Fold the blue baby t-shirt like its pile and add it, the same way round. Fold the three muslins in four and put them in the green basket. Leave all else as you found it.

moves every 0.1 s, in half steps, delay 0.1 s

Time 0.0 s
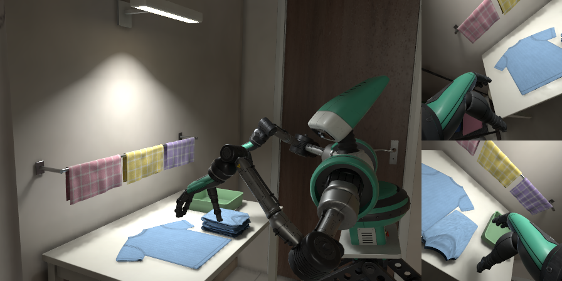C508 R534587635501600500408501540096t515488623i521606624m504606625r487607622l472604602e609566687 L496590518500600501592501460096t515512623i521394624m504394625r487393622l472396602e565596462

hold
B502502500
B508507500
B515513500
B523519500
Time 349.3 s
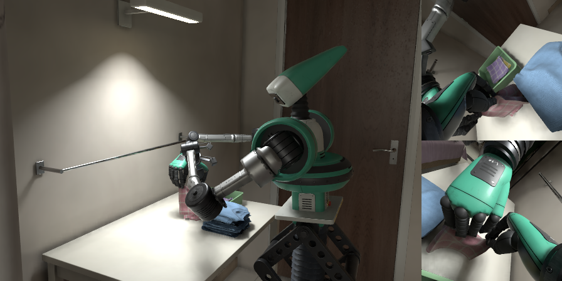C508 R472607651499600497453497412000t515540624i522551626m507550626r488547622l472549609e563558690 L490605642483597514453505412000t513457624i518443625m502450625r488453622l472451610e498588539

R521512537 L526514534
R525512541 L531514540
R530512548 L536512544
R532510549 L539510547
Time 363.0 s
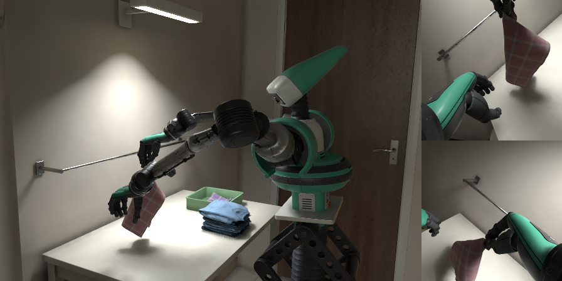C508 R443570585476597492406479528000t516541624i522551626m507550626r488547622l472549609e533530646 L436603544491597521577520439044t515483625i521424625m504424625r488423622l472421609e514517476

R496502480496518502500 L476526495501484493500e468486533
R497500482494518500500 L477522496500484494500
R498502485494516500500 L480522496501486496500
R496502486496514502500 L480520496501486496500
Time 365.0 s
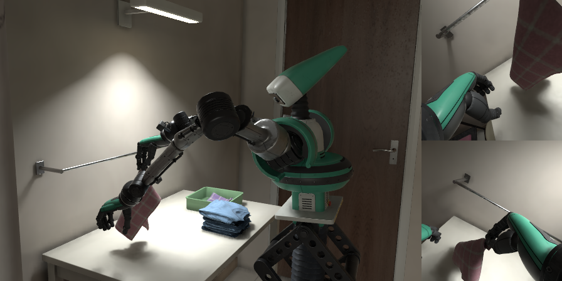C508 R441570579473596492414479546000t516541624i522551626m507550626r488547622l472549609e531531637 L428611542494598520587515453044t515483625i521424625m504424625r488423622l472421609e506515485

hold
hold
hold
hold
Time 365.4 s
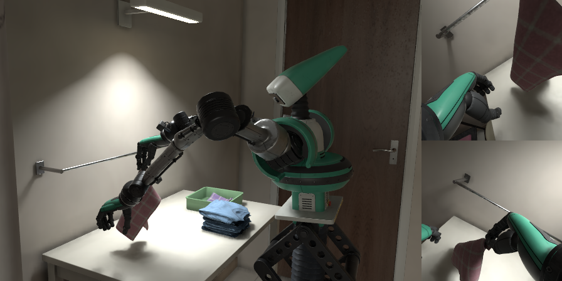C508 R441570579473596492414479546000t516541624i522551626m507550626r488547622l472549609e531531637 L428611542494598520587515453044t515483625i521424625m504424625r488423622l472421609e506515485

hold
hold
hold
hold
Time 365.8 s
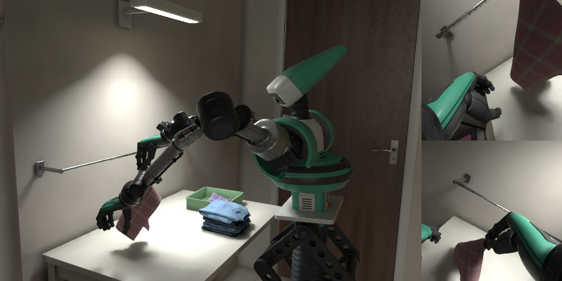C508 R441570579473596492414479546000t516541624i522551626m507550626r488547622l472549609e531531637 L428611542494598520587515453044t515483625i521424625m504424625r488423622l472421609e506515485

hold
hold
hold
hold
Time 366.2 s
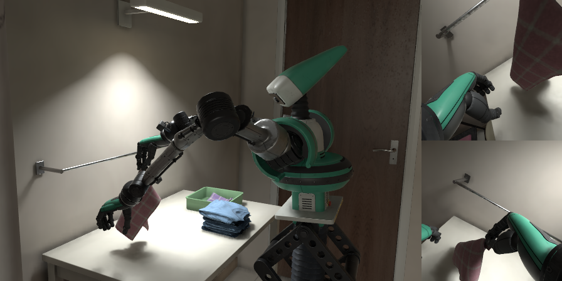C508 R441570579473596492414479546000t516541624i522551626m507550626r488547622l472549609e531531637 L428611542494598520587515453044t515483625i521424625m504424625r488423622l472421609e506515485

hold
hold
hold
hold
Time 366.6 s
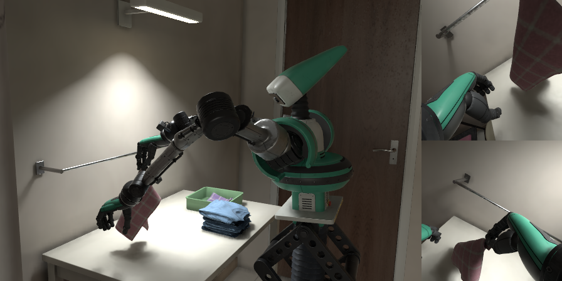C508 R441570579473596492414479546000t516541624i522551626m507550626r488547622l472549609e531531637 L428611542494598520587515453044t515483625i521424625m504424625r488423622l472421609e506515485

hold
R507508495
R514518491498500499500
R516524490
R518528492
R518530492
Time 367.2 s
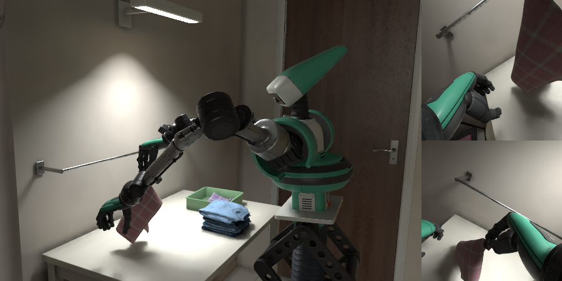C508 R443573578473596492414480547000t516541624i522551626m507550626r488547622l472549609e531532638 L428611542494598520587515453044t515483625i521424625m504424625r488423622l472421609e506515485

R514530493e496530505
R508532499e498532509
R505534507e499528513
R506534521e500530521
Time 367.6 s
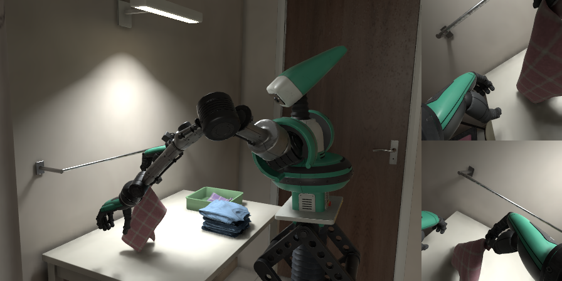C508 R446581577473596492414480547000t516541624i522551626m507550626r488547622l472549609e530538639 L428611542494598520587515453044t515483625i521424625m504424625r488423622l472421609e506515484

R508536533e502538534
R510536543498500499500
R510536549
R509540548500500497500 L500498500
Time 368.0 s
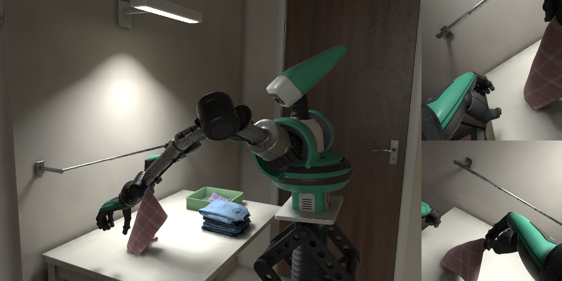C508 R448587582474596491414481547000t516541624i522551626m507550626r488547622l472549609e531543645 L428611542494598520587515453044t515483625i521424625m504424625r488423622l472421609e506515485

R507542543
R506544539500500497500
R504544541500500497500
R504546541500500497500
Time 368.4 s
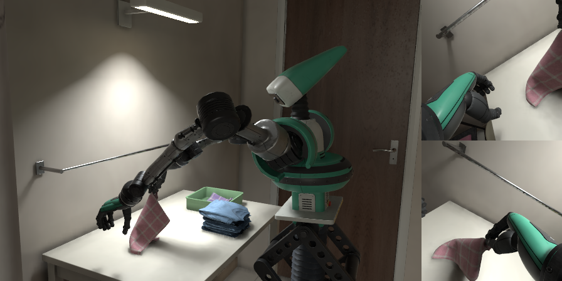C508 R450597593476597491413482547000t516541624i522551626m507550626r488547622l472549609e534549655 L428611542494598520587515453044t515483625i521424625m504424625r488423622l472421609e507515484

R503546540500500497500e512514526
R506546539500502497500e512512523
R506546539500502497500e512514523
R504544538500500497500
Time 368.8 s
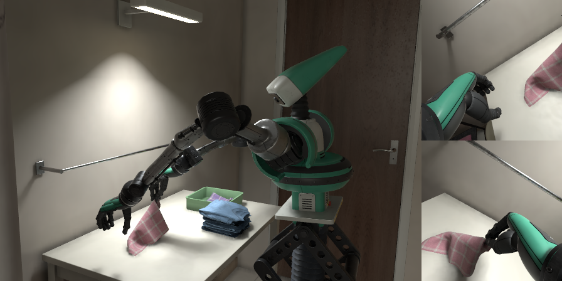C508 R450606600477597491413484547000t516541624i522551626m507550626r488547622l472549609e536551659 L428611542494598520587515453044t515483625i521424625m504424625r488423622l472421609e506515484

R503544540500500497500
R504542538500500497500
R505542536
R504540535501500498500
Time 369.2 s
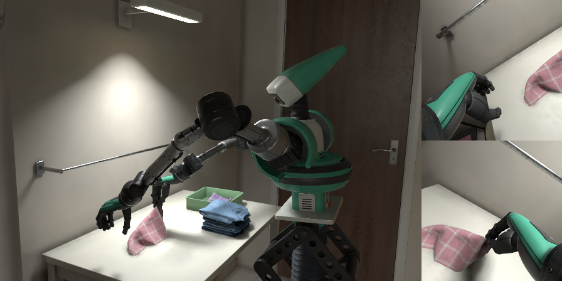C508 R451616608479597491413486547000t516541624i522551626m507550626r488547622l472549609e539555664 L428611542494598520587515453044t515483625i521424625m504424625r488423622l472421609e506515484

R502536534501500498500
R504534532500500497500
R504534532500502497500e509506514
R504530532
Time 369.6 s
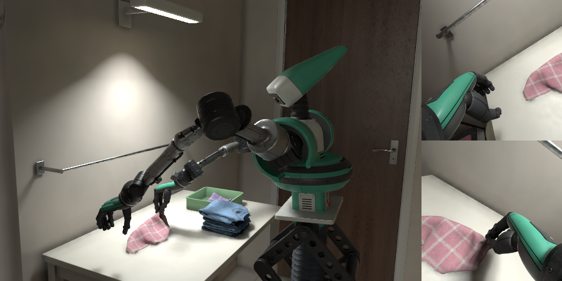C508 R452624615481598491413487547000t516541624i522551626m507550626r488547622l472549609e541559667 L428611542494598520587515453044t515483625i521424625m504424625r488423622l472421609e506515484

R505526531501500498500
R506522527
R505520525500500497500
R504518522
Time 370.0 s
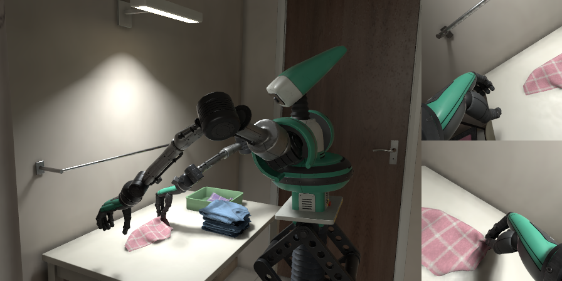C508 R453630621482598492413488547000t516541624i522551626m507550626r488547622l472549609e543560670 L428611542494598520587515453044t515483625i521424625m504424625r488423622l472421609e506515484

R503514518500500497500
R502508513
hold
R500500500
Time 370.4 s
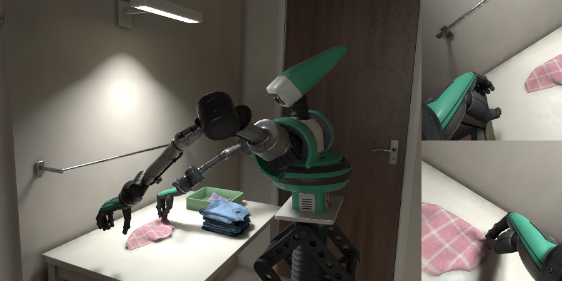C508 R454633625484598492412490547000t516541624i522551626m507550626r488547622l472549609e545561672 L428611542494598520587515453044t515483625i521424625m504424625r488423622l472421609e507515484

hold
L502500501t500496500i500502500m500502500r500503500l500503500
L502504513498502499500t500490500i500508500m500508500r500508500l500508500
L503508524497506497500t500495499i500506500m500505500r500506500l500506500
L504512532497508497500t501489498i500505500r500505500l500505500
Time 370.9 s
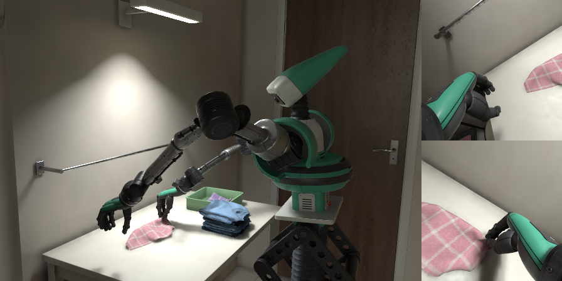C508 R454633625484598492412490547000t516541624i522551626m507550626r488547622l472549609e545561672 L429611544495598520587514452033t515477625i521429625m504429625r488428622l472426609e506515485

L505514536496508499500t500499500m500502500
L507518541496508499500t500498500i500505500m500505500r500505500l500505500
L507520543495510496500t499499501
L506520545495510496500t500493498i500504499m500501499
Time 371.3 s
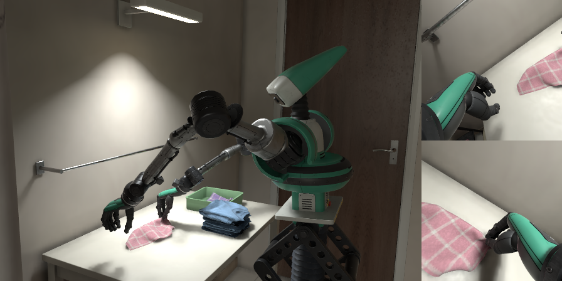C508 R454633625484598492412490547000t516541624i522551626m507550626r488547622l472549609e545561672 L430615552499599516583510445023t515472624i521434625m504434625r488434622l472432609e500515493

L505522546495510496500t502479494i500510497m500504498
L507524546494510498500t500499500i500501500m500501500
L509526545494510498500t500495499i500504500m500503500
L506526542496510499500t499511504i500495502m500499502
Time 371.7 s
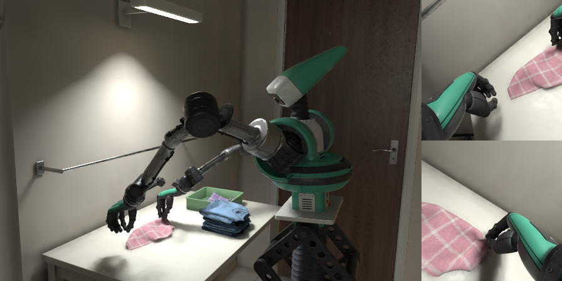C508 R454633625484598492412490547000t516541624i522551626m507550626r488547622l472549609e545561672 L432620561502599513580506440010t516462622i521439624m504436624r488435622l472433609e496515499

L506528539497508497500t499508502m500499501
L505530536494508498500
L507530535494508498500
L505530531496508499500
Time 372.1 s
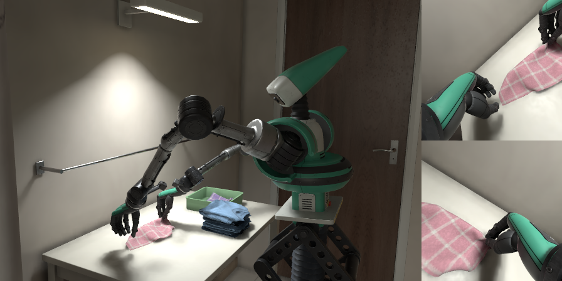C508 R454633625484598492412490547000t516541624i522551626m507550626r488547622l472549609e545561672 L433627570505600508575502434021t515471624i521436626m504435625r488435621l472433609e490519510

L505530525496506499500
L504528517
L502526510500502500500
L502522504500502500500
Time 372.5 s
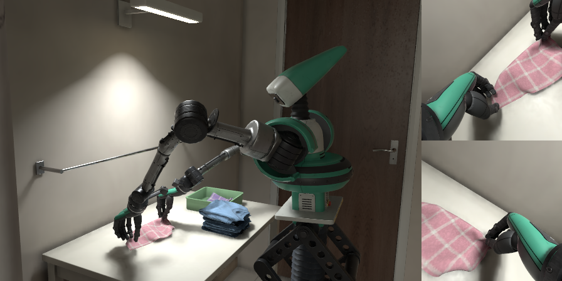C508 R454633625484598492412490547000t516541624i522551626m507550626r488547622l472549609e545561672 L434633573506600506573500432021t515471624i521436626m504435625r488435621l472433609e488522514

L502520501
L502518501
L500516500
L500512500
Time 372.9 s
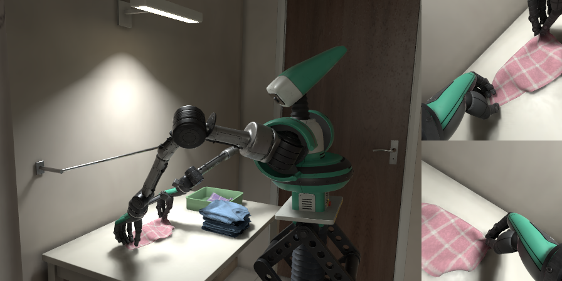C508 R454633625484598492412490547000t516541624i522551626m507550626r488547622l472549609e545561672 L434637574506600506573500431021t515471624i521436626m504435625r488435621l472433609e487525514

L501510498
hold
L500502500
hold
hold
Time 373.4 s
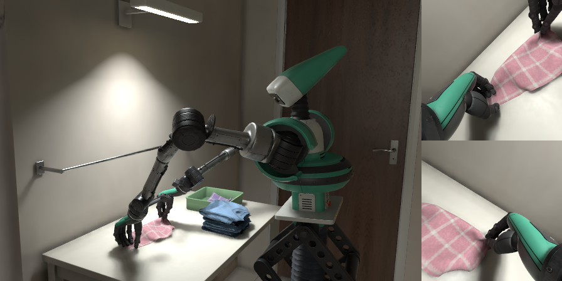C508 R454633625484598492412490547000t516541624i522551626m507550626r488547622l472549609e545561672 L434638574506600506573500431021t515471624i521436626m504435625r488435621l472433609e486527514

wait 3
L501504498504500498500
L501506498508500499500
L501506496511500499500
L501506496510500498500
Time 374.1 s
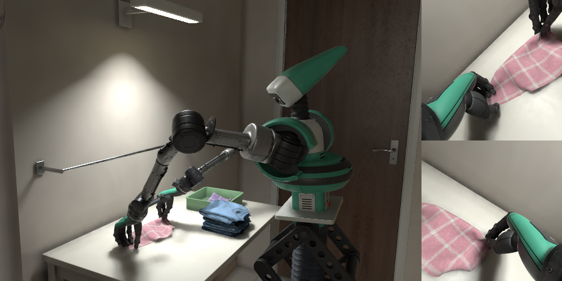C508 R454633625484598492412490547000t516541624i522551626m507550626r488547622l472549609e545561672 L434639574506599509573502431020t515471624i521436626m504436625r488435621l472433609e487529512

L500508497506500500500t501500500
Lm501499501
hold
hold
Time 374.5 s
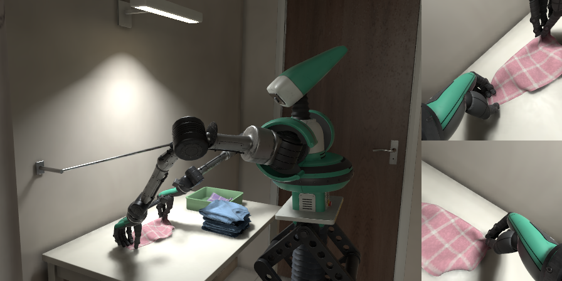C508 R454633625484598492412490547000t516541624i522551626m507550626r488547622l472549609e545561672 L434638574506599513573505431020t515471624i521436626m504436625r488435621l472433609e487533507

L501506498t500498501i500504500m500502501r500503500l500503500
Lt500496501i500506500m499504501r500505500l500505500
Lt500495500i500506500m499505500r500505500l500505500
Lt500493500i500506500m500506500r500505500l500505500
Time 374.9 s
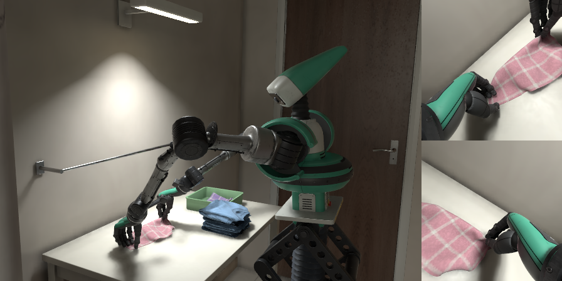C508 R454633625484598492412490547000t516541624i522551626m507550626r488547622l472549609e545561672 L434638574506599513573505431016t515470625i521440626m504438626r488439622l472437609e487532507

Lt500492499i500506499m500506499r500505500l500505500
Li500507500m500506500r500505500l500505500
Lt500492499i500506500m500505500r500505500l500506500
Li500506499m500505500r500505500l500506500
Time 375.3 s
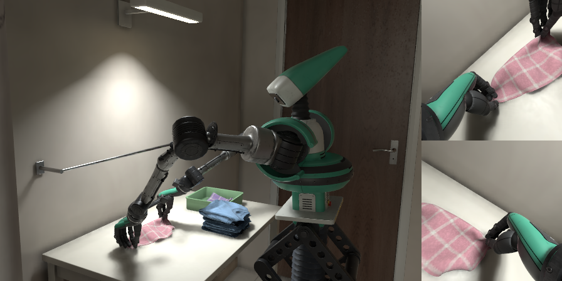C508 R454633625484598492412490547000t516541624i522551626m507550626r488547622l472549609e545561672 L434638574506599513573505431001t515463625i521448626m504446625r488446622l472444609e487533507

Lt500494500i500506498m500505500r500505500l500506500
Lt500493499m500499500r500505500l500505500
Lt501489497i499507498m500502499r500504500
Lt504475489i498514494m500506497
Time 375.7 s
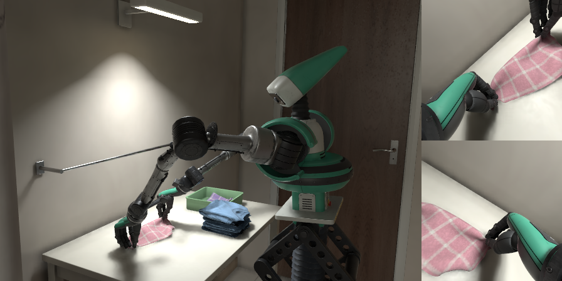C508 R454633625484598492412490547000t516541624i522551626m507550626r488547622l472549609e545561672 L434638574506599513573505431000t514461625i521450626m504447625r488451622l472450610e487533507

Lt506464480i497522489m501511495
Lt507461477i499523488
Lt508461478
Lt508465479i498517490
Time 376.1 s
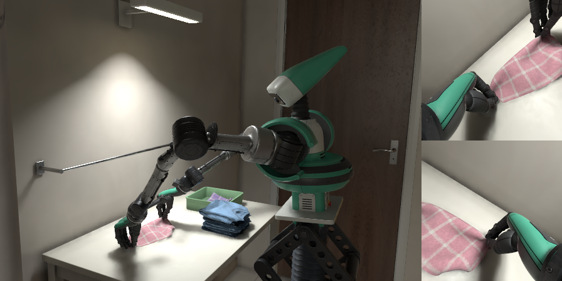C508 R454633625484598492412490547000t516541624i522551626m507550626r488547622l472549609e545561672 L434638574506599513573505431000t512456623i520456623m505447625r488453622l472451609e488533507

Lt508468481i498516491m500512494
Lt509472483
hold
hold
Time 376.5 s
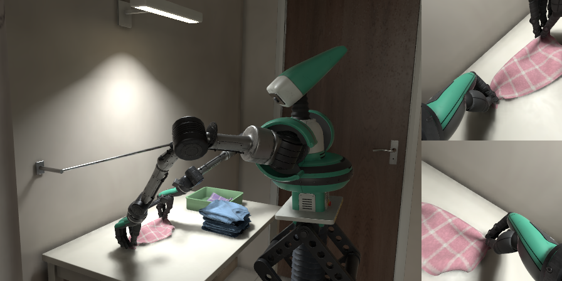C508 R454633625484598492412490547000t516541624i522551626m507550626r488547622l472549609e545561672 L434638574506599513572505431000t511450621i521457623m503448625r488453622l472451609e487533507

hold
R500496500 L498500496
R500492500 L498494496500498500500
R500486500 L497486497500496500500
R500484500 L497476500t507478488i498511494m502510495
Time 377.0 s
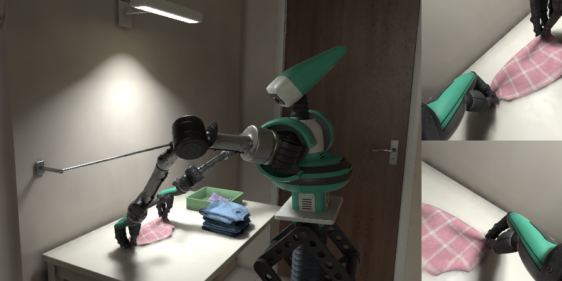C508 R454632625484598492412490547000t516541624i522551626m507550626r488547622l472549609e545561672 L434638573506599513573505432000t511450621i521457623m502447626r488453622l472451609e488532507

R502482501 L496470502500496500500t506486493i499507496m502508496
R502482501 L496468502502496501500t507481491i498510495m502509496
R502482501 L497468500t507478489i498512494m502511495
R500482500 L497468500499498502500t508474486i498514492m502512494
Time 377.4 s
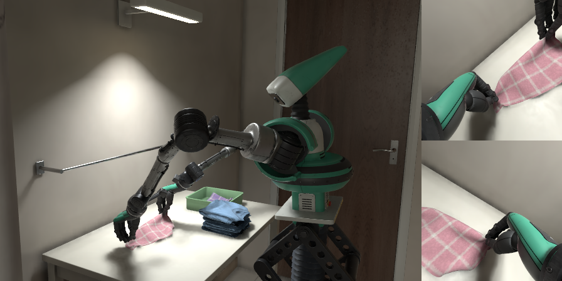C508 R454628625484598492412490547000t516541624i522551626m507550626r488547622l472549609e545559673 L433632574505599514575506434000t511450621i521457623m503447626r488453622l472451609e488527507

R500482500 L496470499499496502500t505489495i499503498m501508496r500496500l500496500
R502482501 L496474502
R502486501 L497478500500498500500t507477487i499510494m500512493r500497500l500497500
R500490500 L500482500500498500500t506482490i500508496m501510495
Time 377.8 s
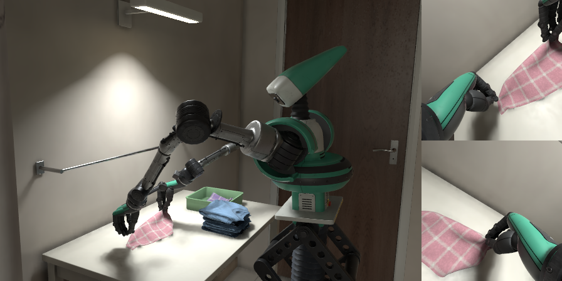C508 R454624626484598492412490547000t516541624i522551626m507550626r488547622l472549609e545558674 L432626574504599514576506435000t511450621i521456623m504446627r488449622l472447609e490521508

R500494500 L500490500t504490495i501503499m501508497
Lt504498499i503498502m500505498
Lt503505502i503495503m500504499
Lt501505501i502495502m500503499
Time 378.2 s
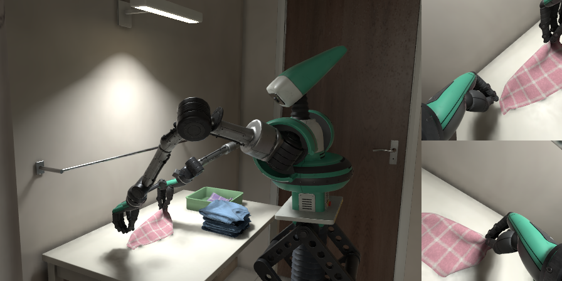C508 R454623626484598492412490547000t516541624i522551626m507550626r488547622l472549609e545557674 L432624573504599514577506436000t511450621i522455624m503446627r488449622l472447609e490519509

Lt501505501
hold
Lt501503501
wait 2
Lt501502500
hold
Lt500503501i502495502
Lt500503501
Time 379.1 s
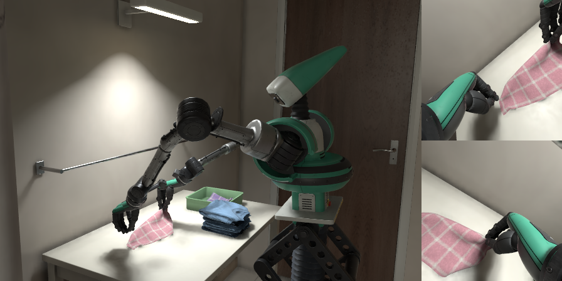C508 R454624626484598492412490547000t516541624i522551626m507550626r488547622l472549609e545557674 L432624574504599514577506436000t511453620i522455624m503447627r488449622l472447609e490519509

hold
hold
L502500501500508503500t500503501i500498501m500499500r500498500l500498500
L503502500500514506500t499511502i501492502m500491501r499491501l499493500
